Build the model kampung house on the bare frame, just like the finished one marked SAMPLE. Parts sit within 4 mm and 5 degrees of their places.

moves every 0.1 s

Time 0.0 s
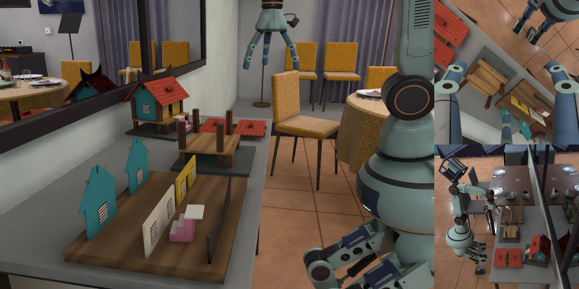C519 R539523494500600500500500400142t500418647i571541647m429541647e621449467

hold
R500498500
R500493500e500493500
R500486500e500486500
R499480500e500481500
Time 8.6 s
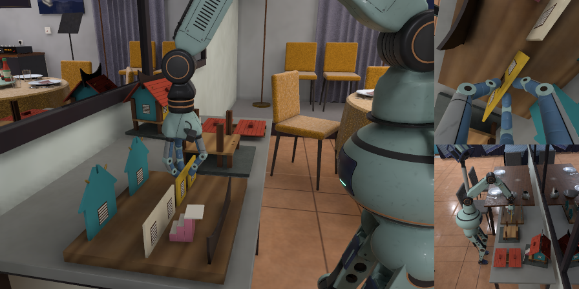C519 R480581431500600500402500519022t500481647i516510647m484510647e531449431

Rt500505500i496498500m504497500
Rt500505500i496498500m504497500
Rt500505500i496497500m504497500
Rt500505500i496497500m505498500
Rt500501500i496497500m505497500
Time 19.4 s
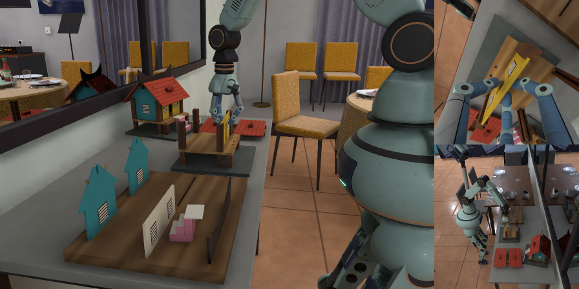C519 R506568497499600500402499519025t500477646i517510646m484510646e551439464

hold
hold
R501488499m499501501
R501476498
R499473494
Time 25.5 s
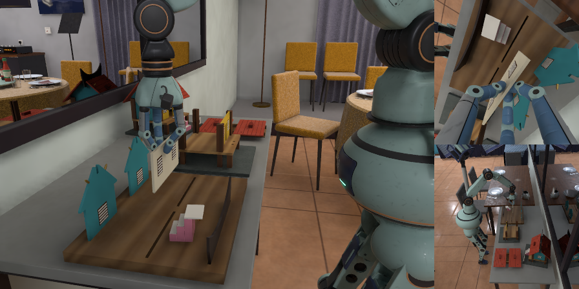C519 R472557412500600500402500520000t500491646i505506645m496505646e538441420

R503478558502500498500
R503478559
R503480558502500499500
R502482560502501499500
R501485561502501498500
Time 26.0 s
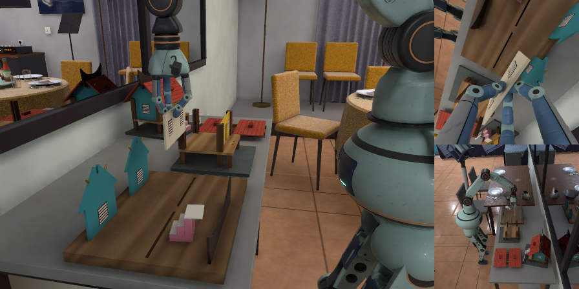C519 R473547444502600502402502520000t500491646i505505645m496505645e543436434

R501486562502500498500
R503486562
R504486563502500499500
R502488563
R502491561
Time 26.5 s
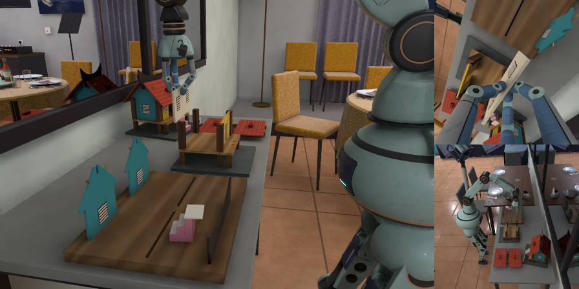C519 R474540475504600504402503520000t500491646i505505645m496505645e545438448

R503494561502500499500
R503498554
R502505544
R502511530
R502515515
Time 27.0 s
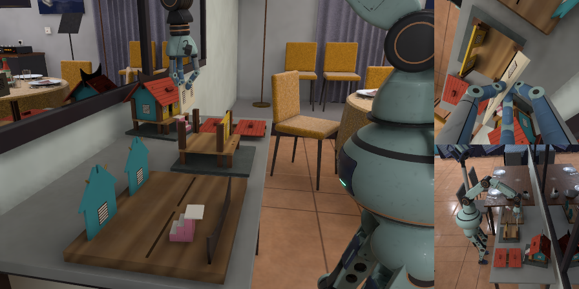C519 R475542502505600505402504520000t500491646i505505645m496505645e543444460

R501513504
hold
hold
hold
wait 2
R501501500501501502500
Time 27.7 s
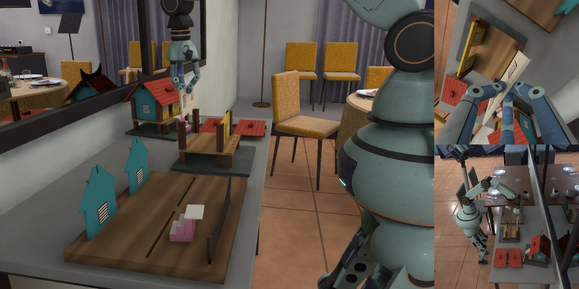C519 R476544502505600506402504520000t500491646i505505645m496505645e542445461

R503503500502501503500
R503505500
R501506500
R499505499
R499502498
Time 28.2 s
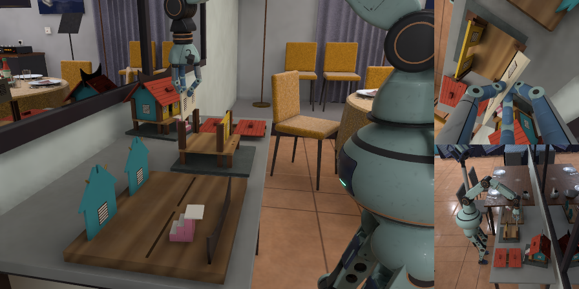C519 R476546502502600507402501521000t500491646i505505645m496505645e543444460

R499501498
R500502499499500501500
R500503500498500501500
R500504502497500501500
R501504503496500501500
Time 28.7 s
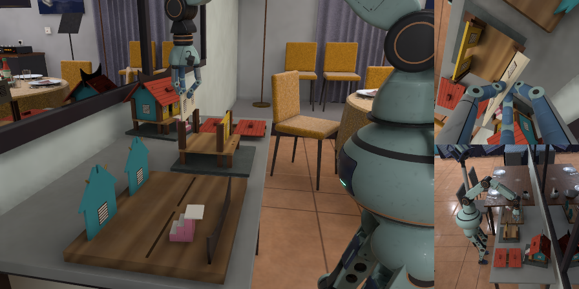C519 R476548502501600505402500521000t500491646i505505645m496505645e542445461

R501504503496500501500
R501503502497500500500
hold
R500500501
hold
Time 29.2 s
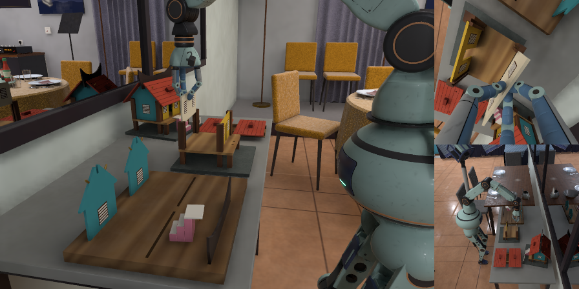C519 R476549503501600500402501521000t500491646i505505645m496505645e542446463

hold
hold
R500505500
R500516500
R500526500
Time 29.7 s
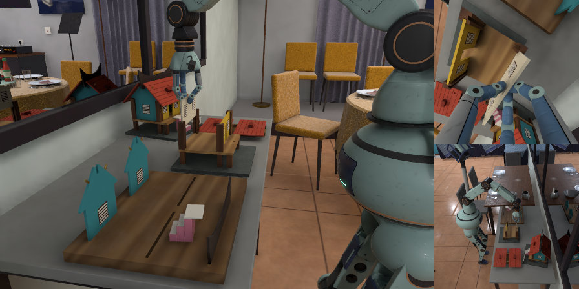C519 R476554503501600500402501521000t500491646i505505645m496505645e541448464

R500532500
R500531500
R500524500
R500517500
R500511500
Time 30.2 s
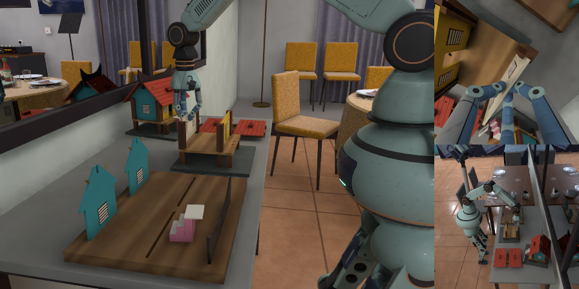C519 R476566503501600500402501521000t500491646i505505645m496505645e537454466

R500507500
hold
R500501500
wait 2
Rt500517490i481488486m519487485
R501501500t500501500i499500500m501500500
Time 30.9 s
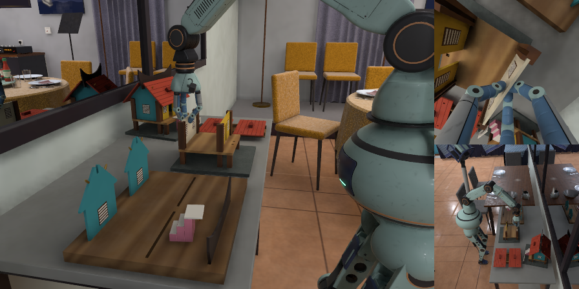C519 R476568503501600500402501521000t500491646i506506645m495506646e537455466

Rt500498500i502501500m498501500
Rt500496500i503502500m497502500
Rt500490499i509504499m490504499
R500500500t500487500i510504501m487504500
Rt500492500i509503501
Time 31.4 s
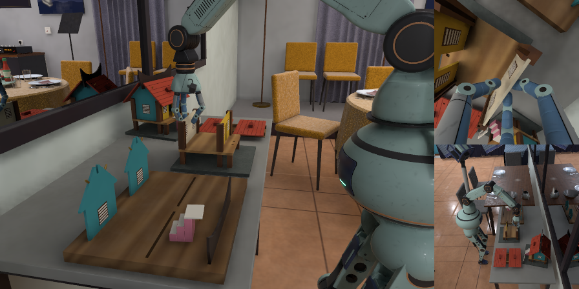C519 R477568503501600500402501521023t500478646i515510646m484510646e537455467

Rt500498500m494502501
Rm498500501
hold
hold
R500487500
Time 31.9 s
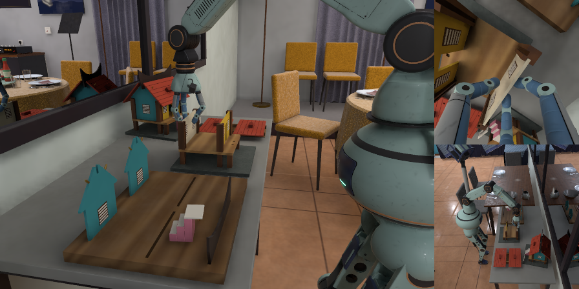C519 R477568503501600500402501521028t500478646i518511646m481511647e537455466

R499475499
R497469494
R494470485
R486472469
R480476453
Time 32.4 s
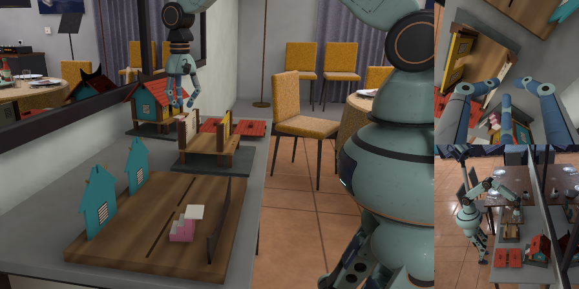C519 R473553496500600501402500521028t500478646i518511646m481511647e540448461

R476482443500499500500
R473489441
R473497441
R472502440
R472507441499499501500
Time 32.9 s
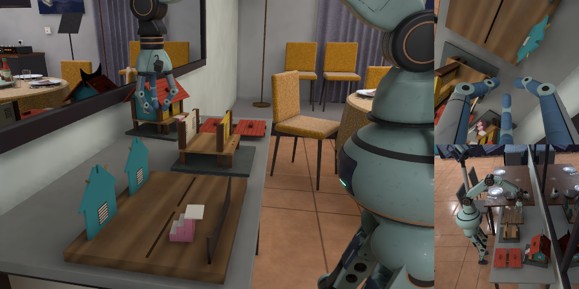C519 R458549461501600501402500520028t500478646i518511646m481511647e535447445

R473511446
R477515454
R482516465
R489515479
R496513490
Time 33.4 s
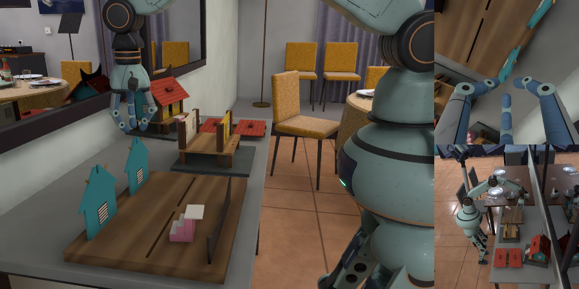C519 R449556442500600501402500519028t500478646i519511646m481511647e527456436

R499508497
R500502500
hold
hold
hold
R500514500
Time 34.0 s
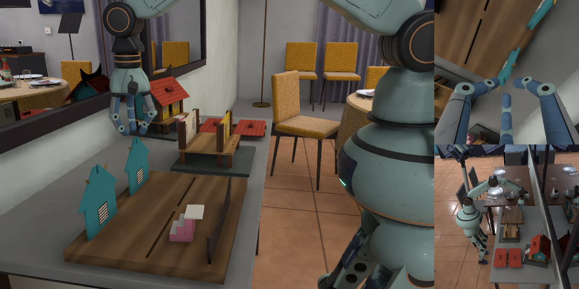C519 R448558441499600500402499519028t500478646i519511646m481511647e526457435

R500529500
R500539500
R501539500
R501533500
R500522500
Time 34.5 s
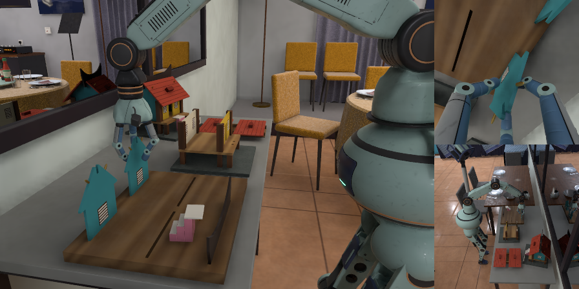C519 R449577441500600500402500519028t500478646i519511646m481511647e521466436

R500510500
hold
hold
hold
Rt500504500i497498500m505497499
hold
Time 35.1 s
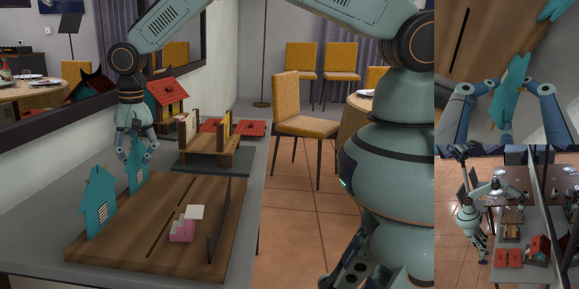C519 R449578441500600500402500519026t500479646i518511646m482510647e521467436

Rt500504501i497498501m505497500
Rt500504500i497498500m504498500
Rt500505500i496497500m504498500
Rt500506500i496497500m504498500
Rt500505500i496497500m504498500
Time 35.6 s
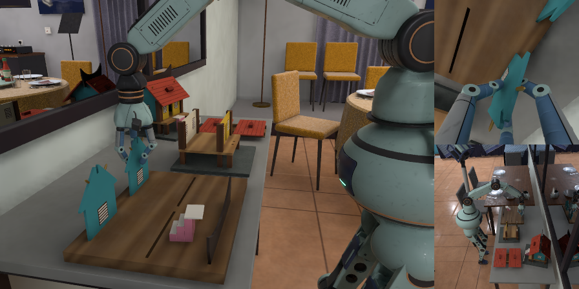C519 R449578441500600500402500519013t500486647i513508647m488507646e521467436

Rt500505500i496497500m504498500
Rt500500499i495497500m499500500
Ri495497499
Ri494496499m499500499
Rt500508497i492495495m509495496
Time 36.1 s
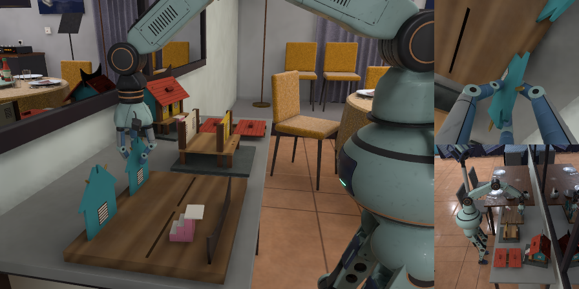C519 R449578441500600500402500519008t500486647i508505647m489507647e521467436

Rt500521489i479487484m524486484
R500498500t500530479i469480469m533480470
R499487500t500532477i467478465m533479466
R500474501
R505464507500503500500t500530478i467479464m532480467
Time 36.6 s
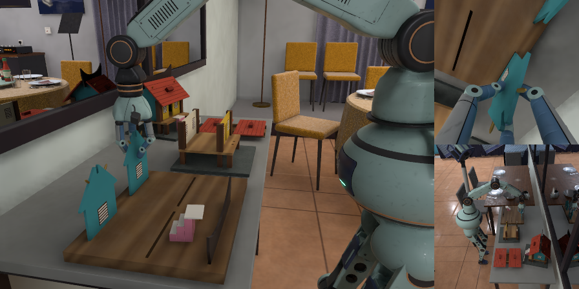C519 R449573442500600500402499519000t500490646i505505645m495505644e522464436

R510458516500506499500
R514454526500510499500
R518454534500514499500
R521457539500519498500
R523459541500524498500
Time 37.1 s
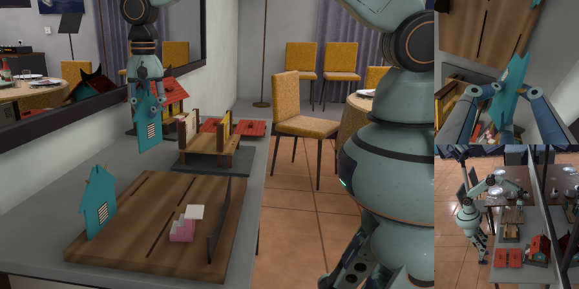C519 R457549456501600500409500541000t500490645i504505645m495505644e533448442

R525462545500530498500
R527467547500534497500
R527472548501537496500
R527474550502539497500
R528478552502538497500
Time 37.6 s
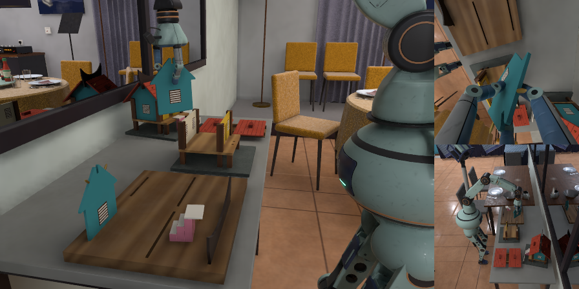C519 R470533479504600499445503583000t500490645i504505645m495505644e544439452

R530482554502537497500
R531489554502532497500
R532495555502528498500
R531502554502522498500
R528509552501516498500
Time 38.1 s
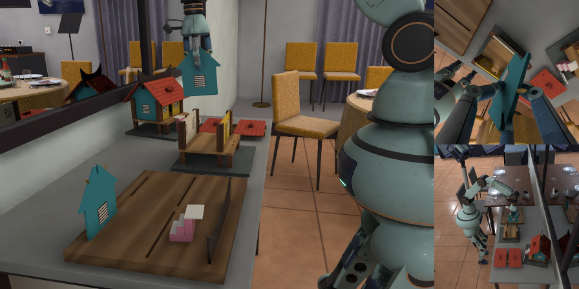C519 R488527511508600498506501600000t500490645i504505645m495505644e551439464

R522520543501511499500
R516528531501507499500
R509527517501504499500
R503522507
R500511501
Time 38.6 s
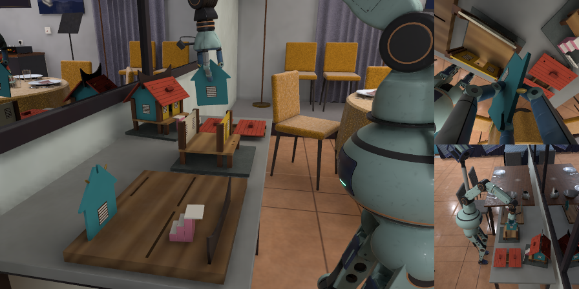C519 R495539526509600498519501598000t500490645i504505645m495505644e550445474

R500504499501500500500
hold
hold
hold
R500501500
R499502500
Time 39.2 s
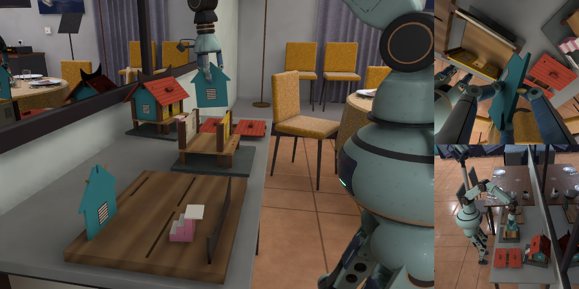C519 R495540526509600499519500598000t500490645i504505645m495505644e550445473

R499504500
R499506500
R499505500
R498503500
R498502500
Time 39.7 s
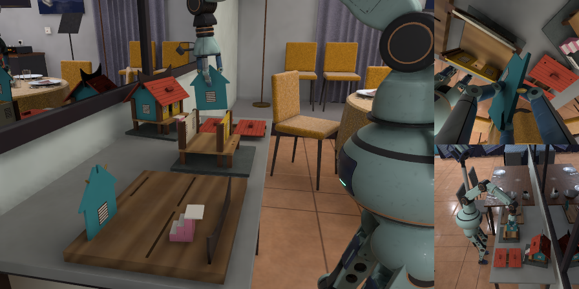C519 R494542526509600498519500598000t500490645i504505645m495505644e549447474

R499502500
R501503500500500502500
R504504499501500505500
R506504499501500506500
R506504499501500506500
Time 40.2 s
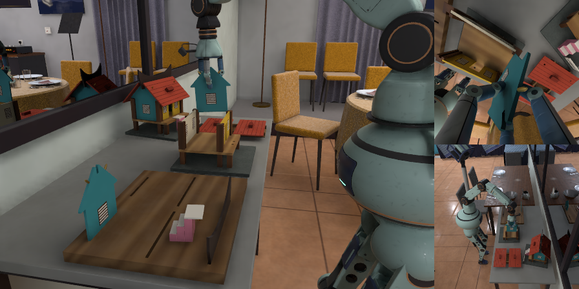C519 R495544525504600499519500598000t500490645i504505645m495505644e551444473

R504503499
hold
hold
hold
R500505500
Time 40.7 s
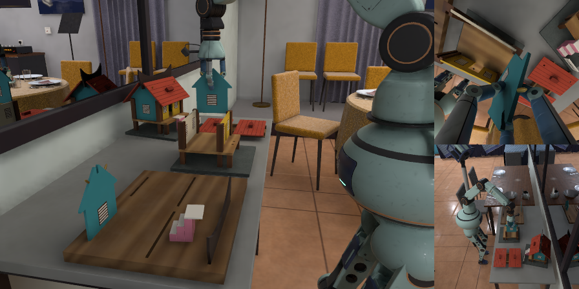C519 R496545525501600500519500598000t500490645i504505645m495505644e553443473

R500516500
R500526500
R500532500
R500531500
R500524500
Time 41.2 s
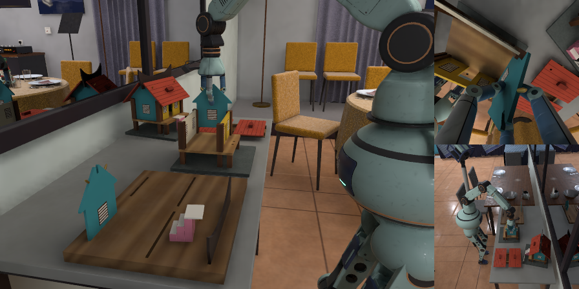C519 R496559525501600500519500598000t500490645i504505645m495505644e549448476

R500517500i467479465
R500512500
R500508500
hold
hold
Rt500523485i473483475m526484477
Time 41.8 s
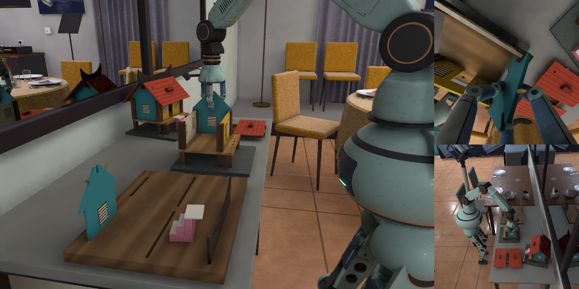C519 R497564525501600500519500598000t500490645i504505645m495505644e548451477

R500501500t500508496i490493494m510494494
Rt500499500i501500500m499500500
Rt500497500i502501500m498501500
Rt500496500i504502500m496502500
Rt500489500i511505500m491504501
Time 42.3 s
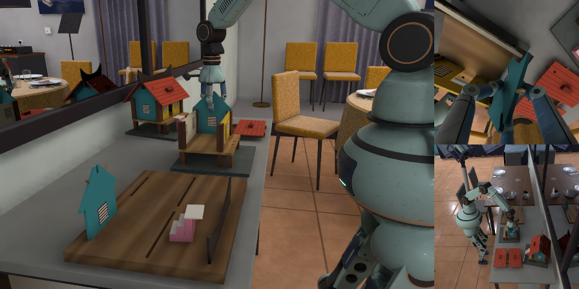C519 R497564525501600500519500598008t500485646i508507646m491507645e548451477

Rt500489500i512505500m490504501
Rt500495500
Rm495502501
Ri502500501
R500498500
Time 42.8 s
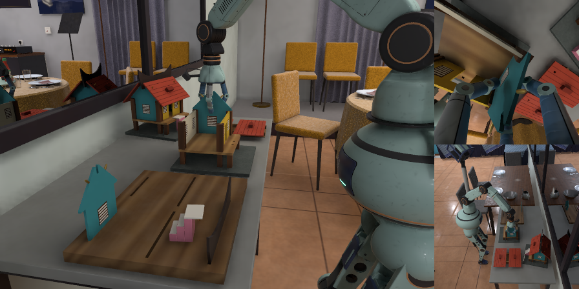C519 R497564525501600500519500598028t500478646i519511646m482511646e548451477

R500487500
R500474499
R501461500
R501455500
R499459496
